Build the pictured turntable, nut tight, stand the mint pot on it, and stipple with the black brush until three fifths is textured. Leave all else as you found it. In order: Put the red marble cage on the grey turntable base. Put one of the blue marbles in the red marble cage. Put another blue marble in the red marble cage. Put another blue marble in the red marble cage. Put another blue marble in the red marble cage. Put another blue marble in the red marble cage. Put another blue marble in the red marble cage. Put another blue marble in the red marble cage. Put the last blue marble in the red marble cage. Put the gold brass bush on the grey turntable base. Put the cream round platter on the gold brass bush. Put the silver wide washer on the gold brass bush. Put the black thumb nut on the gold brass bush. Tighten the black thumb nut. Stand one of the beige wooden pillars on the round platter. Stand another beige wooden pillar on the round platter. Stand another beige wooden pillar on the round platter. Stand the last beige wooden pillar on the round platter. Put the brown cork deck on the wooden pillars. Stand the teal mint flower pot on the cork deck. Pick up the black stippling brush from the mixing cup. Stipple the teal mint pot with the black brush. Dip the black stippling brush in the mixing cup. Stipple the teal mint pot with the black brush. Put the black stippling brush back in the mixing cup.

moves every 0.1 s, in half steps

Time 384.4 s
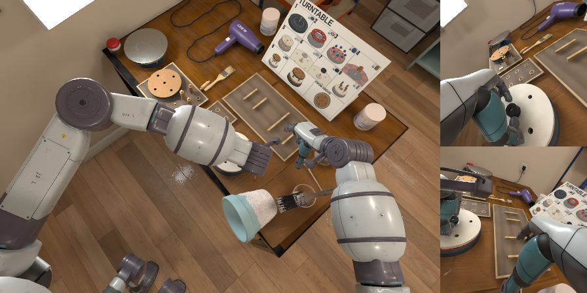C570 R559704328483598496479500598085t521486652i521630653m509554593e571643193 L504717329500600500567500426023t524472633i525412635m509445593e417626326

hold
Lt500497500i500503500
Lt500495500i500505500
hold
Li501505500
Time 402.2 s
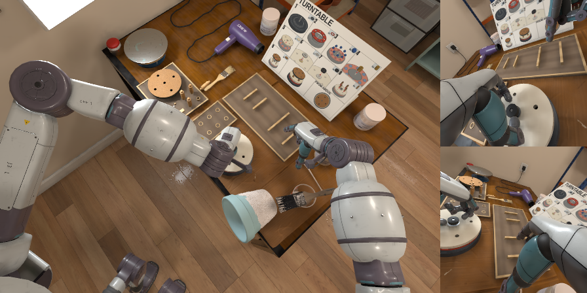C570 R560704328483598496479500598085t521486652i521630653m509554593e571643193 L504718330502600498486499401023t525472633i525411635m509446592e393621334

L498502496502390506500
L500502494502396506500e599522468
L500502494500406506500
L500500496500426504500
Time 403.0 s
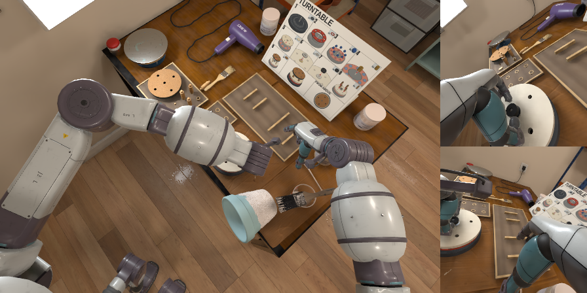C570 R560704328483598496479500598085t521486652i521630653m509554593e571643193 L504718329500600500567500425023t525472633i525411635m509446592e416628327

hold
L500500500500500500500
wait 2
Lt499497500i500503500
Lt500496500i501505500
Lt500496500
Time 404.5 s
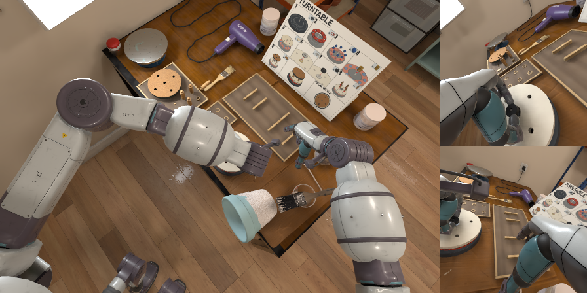C570 R559704328483598496479500598085t521486652i521630653m509554593e571643193 L504718329500600500562500421013t524467633i526421635m509446592e415628327

L498500502500560500500i501508497e458476515
L498500504500576500500t501491498i502510497m500500496
L498498504500586498500m500500496e431470522
L500500504500592498500t500491497m500500496
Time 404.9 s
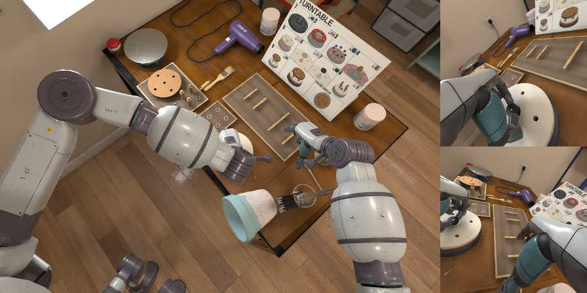C570 R560704328483598496479500598085t521486652i521630653m509554593e571643193 L504718330499600500517500402011t525465633i527421635m509446586e405623331

L502500504498596498500i501509496m500500496e409482526
L502500502498596498500m500500496
L502500502498596498500e407494522
L502500502498596498500m500499497
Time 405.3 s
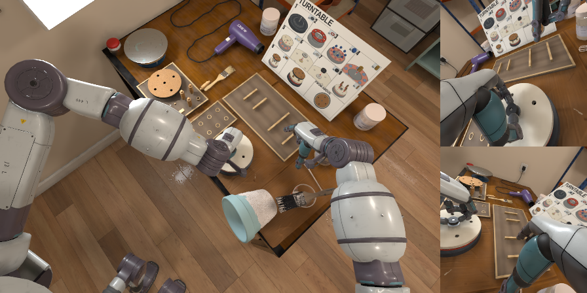C570 R559704328483599496479500598085t521486652i521630653m509554593e571643193 L504718330499600500453500412011t524465633i526421635m509446582e389620335

L502500502498596498500e416504516
L502500502498588496500e434500510
L502500500498578496500m500499498e458482501
L502500500496570498500
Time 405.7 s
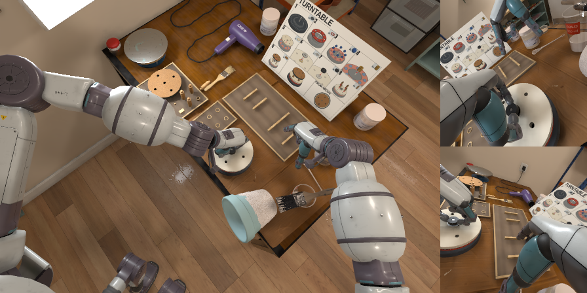C570 R559704328483599496479500598085t521486652i521630653m509554593e571643193 L505718330499600501411500455011t524465633i526421635m509445580e376619337

L502500500498562498500
L502502500498554498500
L502502500498550498500e494516504
L502500500498550500500
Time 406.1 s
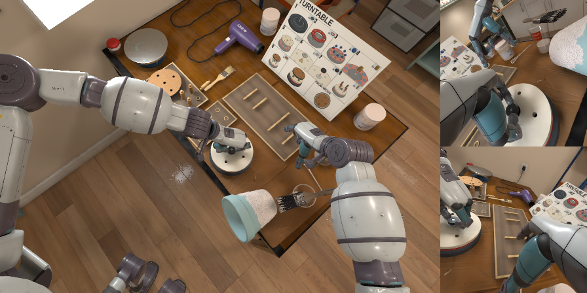C570 R559704328483599496479500598085t521486652i521630653m509554593e571643193 L505718330500600501400500494011t524465633i526421635m509444578e374619337

L504500500498552500500e490562514
L504500500498556500500
L504500500498558500500
L504502498498564500500e516582508
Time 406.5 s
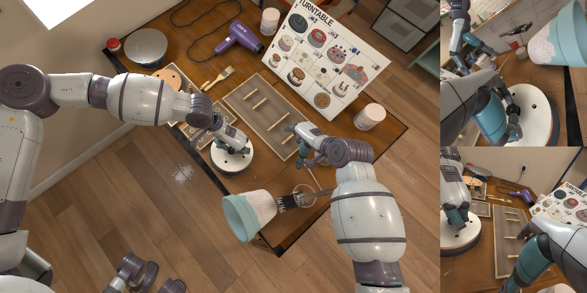C570 R559704328483599496479500598085t521486652i521630653m509554593e571643193 L505717330500600500405500531011t524465633i526421635m509444578e373634340

L504500498500574500500
L504500498500584500500
L502502496498590502500e578558490
L502502496498594502500
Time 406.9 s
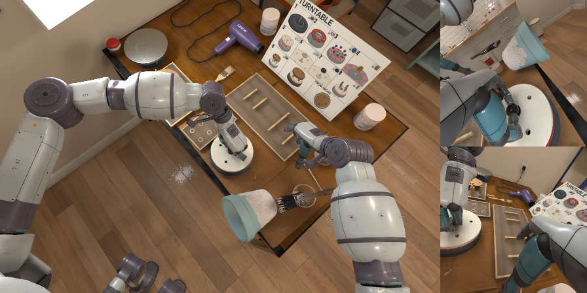C570 R559704328483599496479500598085t521486652i521630653m509554593e571643193 L506717330501600501430500571011t524465633i526421635m509444578e382648340

L502502496500596502500e605522477
L502502496500596504500
L500502496502596504500e611502467
L500502496502594504500
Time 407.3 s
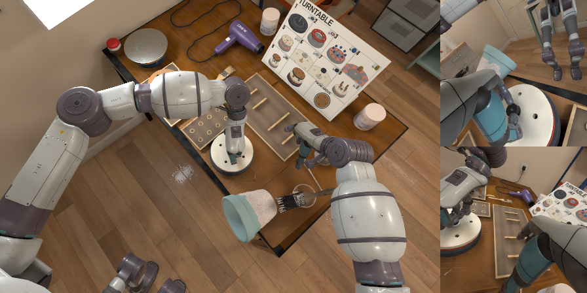C570 R559704328483599496479500598085t521486652i521630653m509554593e571643193 L506717329502600499497501600011t524465633i526421635m509444578e401652335

L500502496502586504500e591492464
L500502496502574504500
L500500498502558504500
L500502498502540504500t500495498i501506497
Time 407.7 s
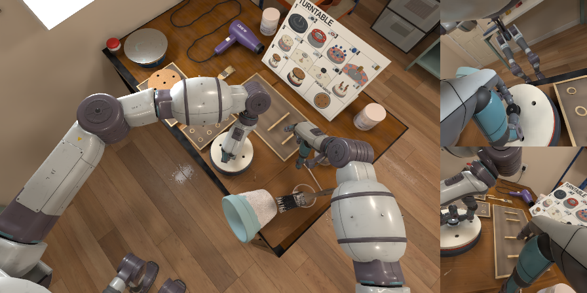C570 R559704328483598496479500598085t521486652i521630653m509554593e571643193 L505717329502600499547500588011t525465633i526421635m509444578e415651329

L500502498502520504500t500499500i500501500
Lt500501500i500499500
hold
L500504498t500501500i500499500
